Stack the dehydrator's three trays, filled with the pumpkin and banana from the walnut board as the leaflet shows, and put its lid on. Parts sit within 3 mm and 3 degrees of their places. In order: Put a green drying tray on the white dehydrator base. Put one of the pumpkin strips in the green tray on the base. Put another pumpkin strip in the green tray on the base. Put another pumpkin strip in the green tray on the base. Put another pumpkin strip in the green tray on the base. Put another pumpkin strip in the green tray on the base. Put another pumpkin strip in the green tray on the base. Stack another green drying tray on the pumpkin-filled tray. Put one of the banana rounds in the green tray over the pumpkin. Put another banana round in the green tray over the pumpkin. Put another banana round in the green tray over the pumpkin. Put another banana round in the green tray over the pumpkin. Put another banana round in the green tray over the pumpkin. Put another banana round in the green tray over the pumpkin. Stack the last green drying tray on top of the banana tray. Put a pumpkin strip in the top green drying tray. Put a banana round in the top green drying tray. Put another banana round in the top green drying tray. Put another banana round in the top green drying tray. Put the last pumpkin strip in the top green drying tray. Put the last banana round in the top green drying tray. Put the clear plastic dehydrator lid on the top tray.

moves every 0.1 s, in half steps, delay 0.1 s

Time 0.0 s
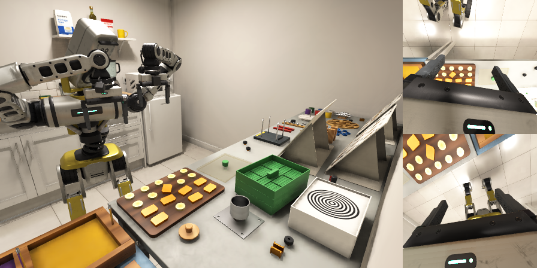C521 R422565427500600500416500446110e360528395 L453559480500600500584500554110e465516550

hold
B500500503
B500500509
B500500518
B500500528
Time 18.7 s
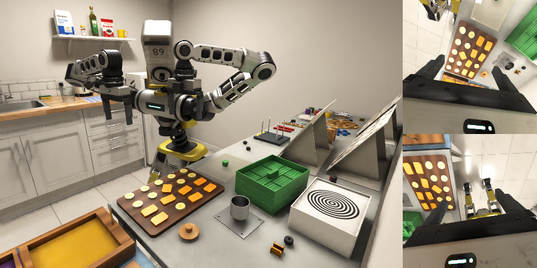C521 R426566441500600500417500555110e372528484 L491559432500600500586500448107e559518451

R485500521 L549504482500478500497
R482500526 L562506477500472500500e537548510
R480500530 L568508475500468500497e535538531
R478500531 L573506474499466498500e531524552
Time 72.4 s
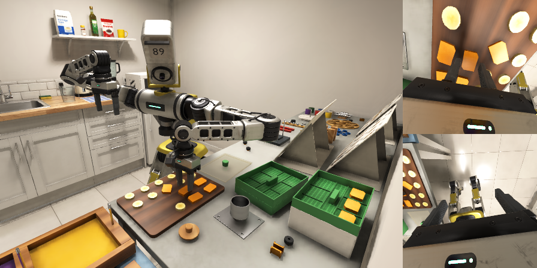C521 R404566472500600500417500555110e349530515 L489622415500600500423500564041e560566425

L500514500
L500510500
L499506498
L500504500
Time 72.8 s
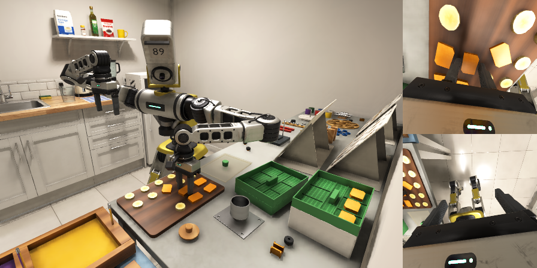C521 R404566472500600500417500555110e349530515 L489624414500600500423500564041e560567425

hold
hold
L500500500500500500496
hold
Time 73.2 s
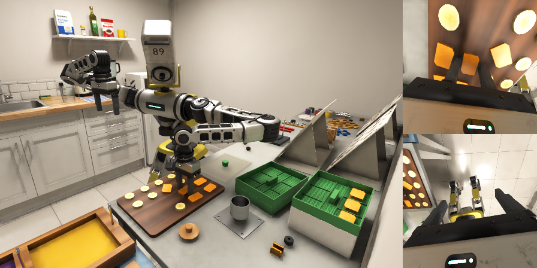C521 R404566472500600500417500555110e349530515 L489624415500600500423500564037e560567425

L500500500500500500496
hold
L500500500500500500496
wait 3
L500494500
L500488500
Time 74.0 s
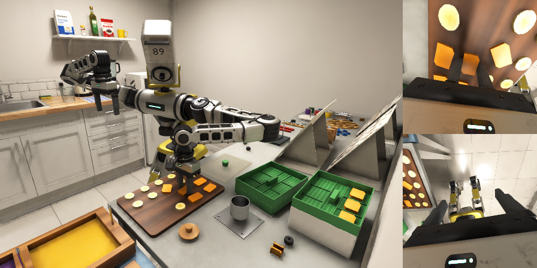C521 R404566472500600500417500555110e349530515 L489624415500600500423500564033e560566425

L500480500
L500472500
L505462496
L512454493
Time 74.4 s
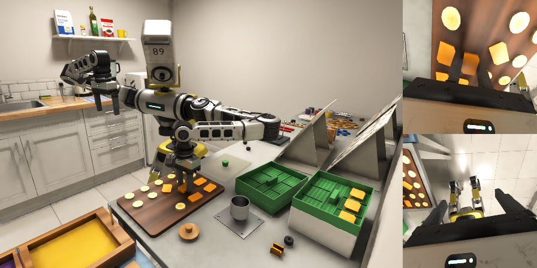C521 R404566472500600500417500555110e349530515 L489619415500600500423500564033e561565425

L528448487
L546446481500502500500
L564450473
L578456467500504500500e539484560
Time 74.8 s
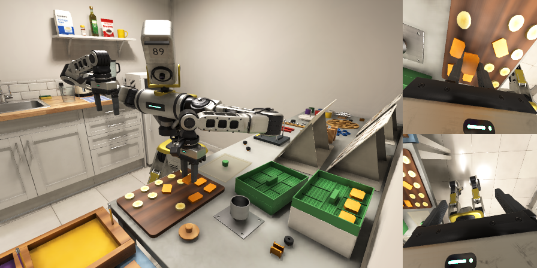C521 R404566472500600500417500555110e349530515 L497608411500600500424500564033e567561433

L584466466
L587472466502502499500
L589476466502502499500
L592478467
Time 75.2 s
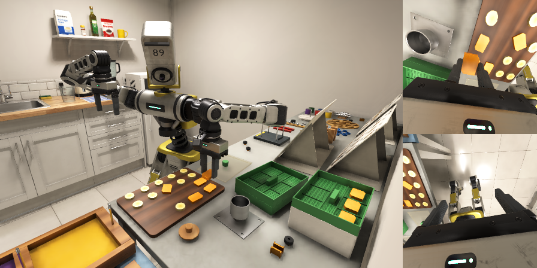C521 R404565472500600500417500555110e349530515 L518600403499600501425499566033e574558446

L592482467499502498500
L592486467e512498536
L592488467500502500500
L592488467500502500500
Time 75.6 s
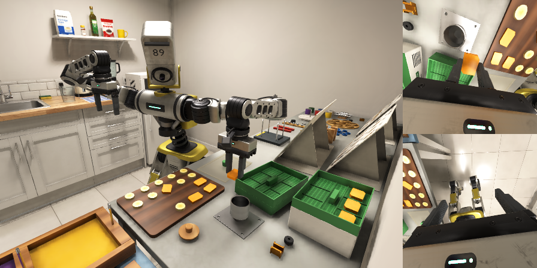C521 R404566473500600500417500555110e349531515 L535597397499600500426499567033e576556455

L591492465499502498500
L590496464499502498500
L589498459499504498500e498504491
L588498458
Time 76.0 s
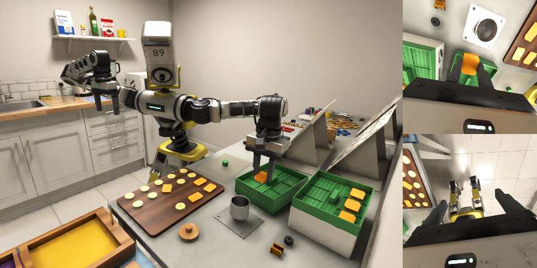C521 R404565473500600500417500555110e349530515 L555595389499600500427499568033e576556455

L580500461
L573502464499502498500
L559504466
L549506469
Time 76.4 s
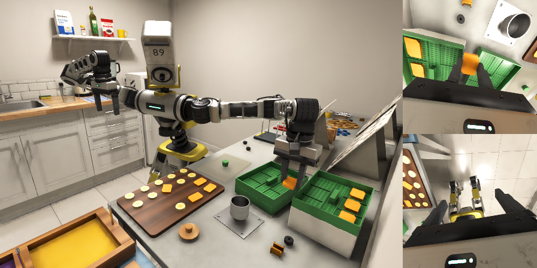C521 R404566472500600500417500555110e349530515 L573595381499600500428499569033e575556450

L534508475
L524510482
L516508488
L508504491
